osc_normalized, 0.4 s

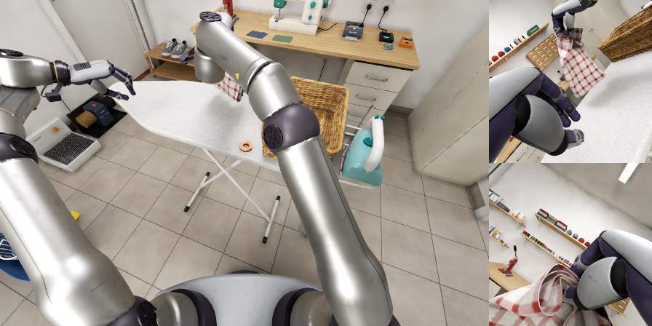R 775 67 1160, 79 -10 -60, 60 -7 80, 0, tips 19 42 138, 23 60 139, 6 58 139, -12 55 134. L 639 388 1045, 30 -34 -89, -47 75 -45, 12, tips 17 -37 137, 24 -66 138, 5 -66 138, -13 -67 134. Camera 45 0 1436, 61 0 -79, -1 -100 0

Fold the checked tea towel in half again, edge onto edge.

[0.000, 0.000, 0.000, 0.000, 0.000, 0.000, 1.00, 0.000, 0.000, 0.000, 0.000, 0.000, 0.000, 0.000, 0.000, 0.000, 0.000, 0.000, 0.000, 0.000, 0.000, 0.000, 0.000, 0.000, 0.000, 0.77, 0.000, 0.000, 0.000, 0.000, 0.000, 0.000, 0.000, 0.000, 0.000, 0.000, 0.000, 0.000]
